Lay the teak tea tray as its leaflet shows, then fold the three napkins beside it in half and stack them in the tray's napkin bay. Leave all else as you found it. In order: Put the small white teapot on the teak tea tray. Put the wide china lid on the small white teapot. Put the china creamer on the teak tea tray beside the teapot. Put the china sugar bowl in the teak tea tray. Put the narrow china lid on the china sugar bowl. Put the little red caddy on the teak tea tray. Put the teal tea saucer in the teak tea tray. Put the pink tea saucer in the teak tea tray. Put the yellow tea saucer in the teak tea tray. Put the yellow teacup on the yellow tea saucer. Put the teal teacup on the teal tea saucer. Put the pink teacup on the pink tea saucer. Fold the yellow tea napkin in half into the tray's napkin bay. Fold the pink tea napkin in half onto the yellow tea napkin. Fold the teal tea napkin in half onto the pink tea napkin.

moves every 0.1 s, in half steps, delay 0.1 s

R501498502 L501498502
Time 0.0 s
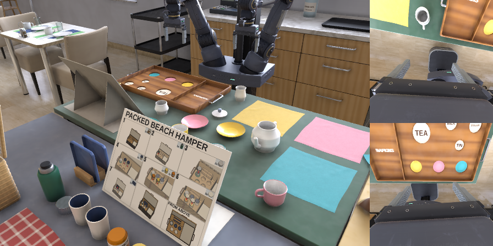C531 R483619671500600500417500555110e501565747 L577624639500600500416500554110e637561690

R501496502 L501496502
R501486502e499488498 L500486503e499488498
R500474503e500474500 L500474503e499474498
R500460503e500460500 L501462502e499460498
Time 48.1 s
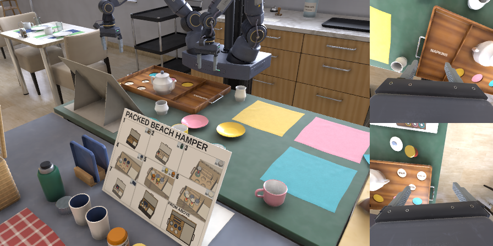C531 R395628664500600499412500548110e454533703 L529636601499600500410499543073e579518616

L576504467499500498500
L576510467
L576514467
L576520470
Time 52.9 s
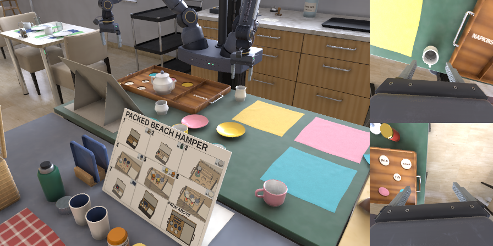C531 R388628689500600500412500548110e447533727 L568653605500600500410500544075e585522630

L503538500
L501544502500500500495
L504548502
L503546500
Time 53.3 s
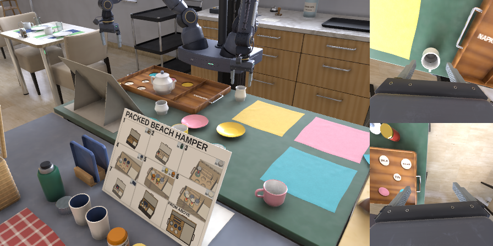C531 R388628689500600500412500548110e447533727 L569662605500600500410500544078e578527620

L503542500498500501504
L503534500
L501524502
L501516502
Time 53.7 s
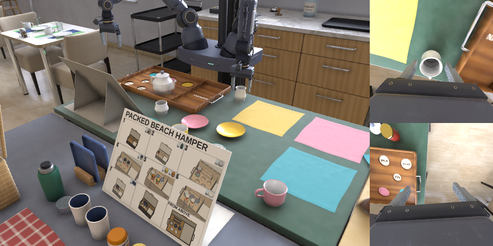C531 R388628689500600500412500548110e447533727 L569669606500600500410500544072e573532612

L501510502
hold
hold
hold
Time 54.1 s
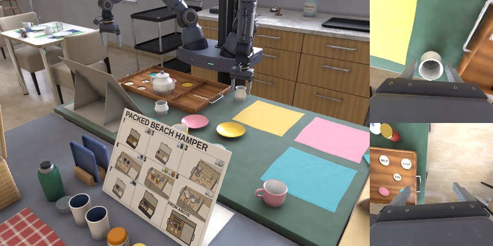C531 R388628689500600500412500548110e447533727 L569670605500600499410500544072e572534611

L501498502501500502460
L501498502501500502460
L503498500500500500460
hold
hold
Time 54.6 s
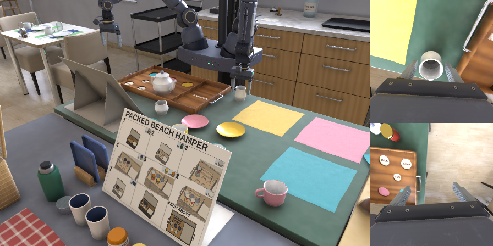C531 R388628689500600500412500548110e447533727 L569670605500600500410500545066e573533611

L501500502500500500460
L501500502500500500490
L501500502500500500490
L501500502500500500490
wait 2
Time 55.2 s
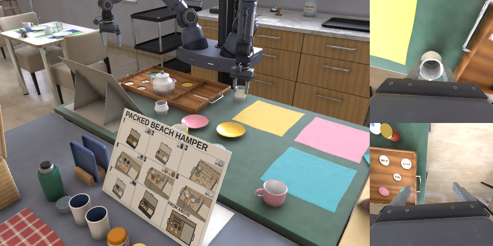C531 R388628689500600500412500548110e447533727 L569670605500600500410500545051e572533611

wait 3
L500490500
L500478500
L499462498
L497452500
L496438501
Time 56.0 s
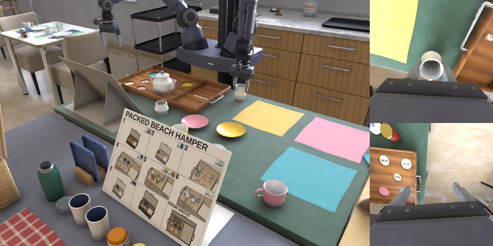C531 R388628689500600500412500548110e447533727 L568665605500600500410500545051e577528618

L493430501
L487432503
L479442506
L467454514500494500500
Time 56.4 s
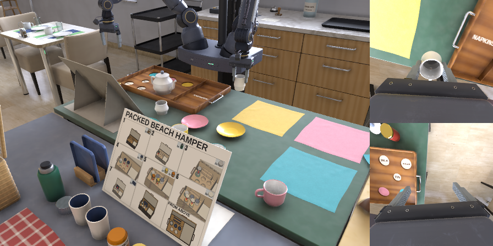C531 R388628689500600500412500548110e447533727 L565650606500600500410500545051e586521633

L460464520500488500500
L450476527500484500500
L443484531501480502500
L436492536501480502500
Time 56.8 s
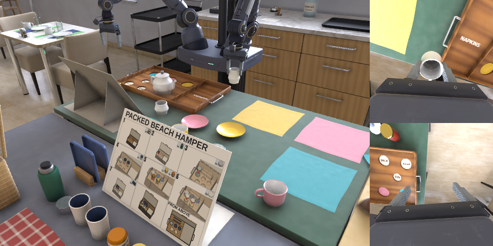C531 R388628689500600500412500548110e447533727 L557645610500600499407500536051e586519637

L435496537501480502500
L433496539500482500500
L432496537500482500500
L432494537501480502500
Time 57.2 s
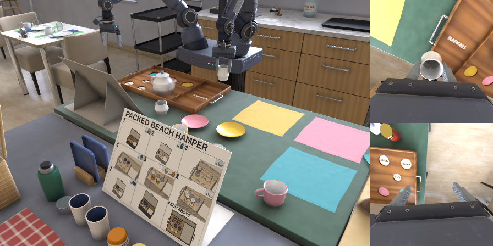C531 R388628689500600500412500548110e447533727 L541644618501600500402501521051e576518638

L432494537501480502500
L434494536501480502500
L434496536500480500500
L435496537500482500500
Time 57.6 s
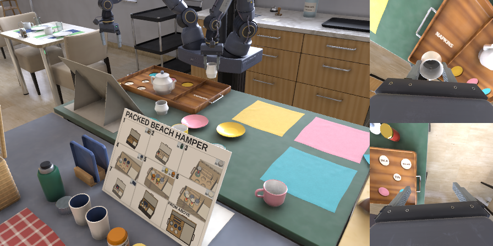C531 R388628689500600500412500548110e447533727 L528643624500600500400500509051e566518641

L435496537501482502500
L434494536500480503500
L434494536501480502500
L435494537500480500500
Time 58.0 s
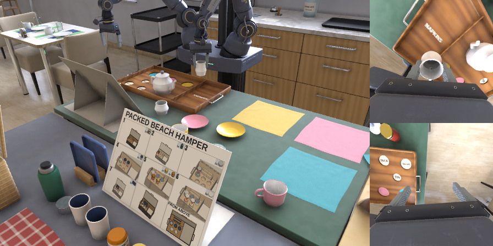C531 R388628689500600500412500548110e447533727 L512642633500600500400500493051e556520646

L434496536500482500500
L434496536498482501500
L435496534501482502500
L436494536501480502500
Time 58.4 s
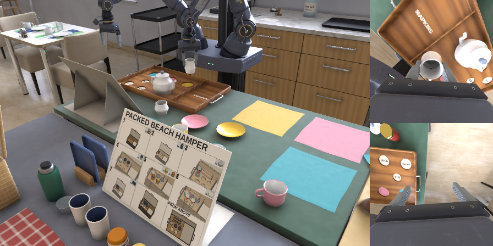C531 R388628689500600500412500548110e447533727 L500642639501600499402500481051e546522652

L434494536501480502500
L435494537500480500500
L435496534500482500500
L434496533500480503500
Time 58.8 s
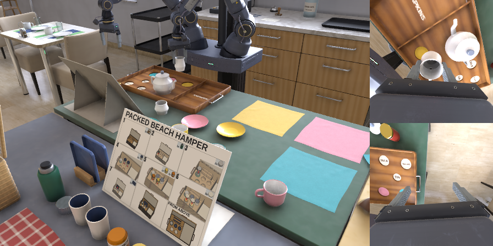C531 R388628689500600499412500548110e447533727 L484641648501600500406501466051e537526659

L434496530500480503500
L435496524500480500500
L431498517500480500500
L430502505501480502500
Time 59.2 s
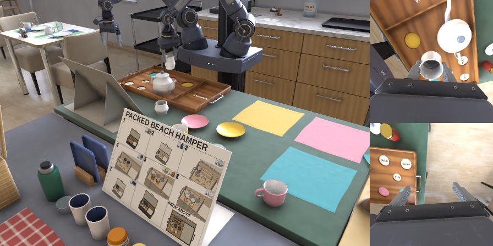C531 R388628689500600499412500548110e447533727 L472641653501600500411501454051e529531664

L429502498500478503500
L429504488500476503500
L429504483500476500500
L431506479500478500500
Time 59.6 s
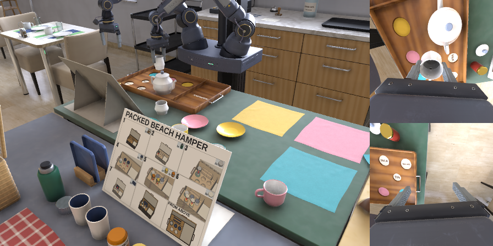C531 R388628689500600499412500548110e447533727 L456642652500600500420500440051e519540665

L430506480498478501500
L432508480500478503500
L436512482501478502500
L445524483501480502500
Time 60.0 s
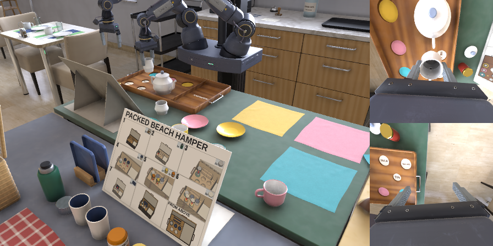C531 R388628689500600499412500548110e447533727 L440644647500600500432501427051e509552663

L459534487498486501500
L474548490498492501500
L485558491
L495560494
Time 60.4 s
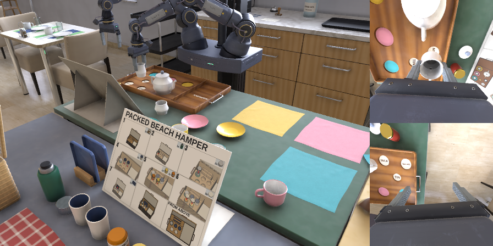C531 R388628689500600499412500548110e447533727 L433654645501600500437500422051e503563661

L499550498
L502538499
L502528499
hold
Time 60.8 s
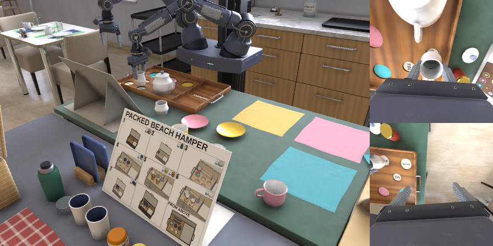C531 R388628689500600499412500548110e447533727 L432662644500600500437500422051e501568661

L503502500
hold
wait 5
L504496499
hold
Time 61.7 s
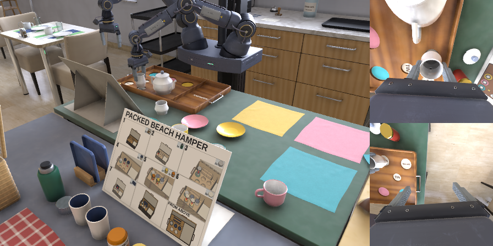C531 R388628689500600499412500548110e447533727 L432664644500600500437500422051e501568661

hold
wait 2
L503500500
L503502500
L503504500
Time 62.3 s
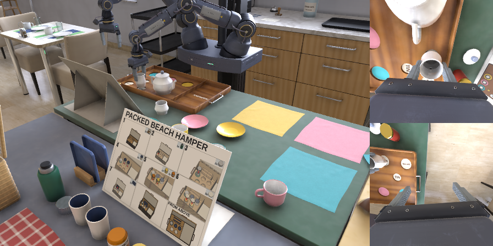C531 R388628689500600499412500548110e447533727 L433664644500600500437500422051e501568661

L503506500
L503506500
L503504500
L503504500
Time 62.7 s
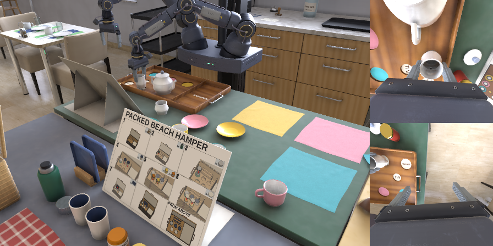C531 R388628689500600499412500548110e447533727 L433665644500600500437500422051e500569661

L503506500
L503506500
L503506500
L504504499
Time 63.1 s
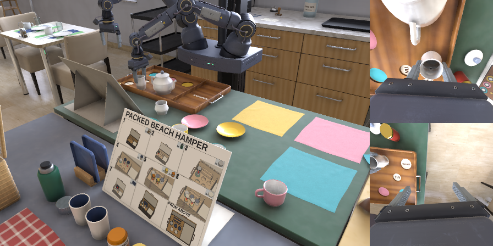C531 R388628689500600499412500548110e447533727 L433667644500600500437500422051e500570660

L504506499
L503504500
L503506500
L503506500
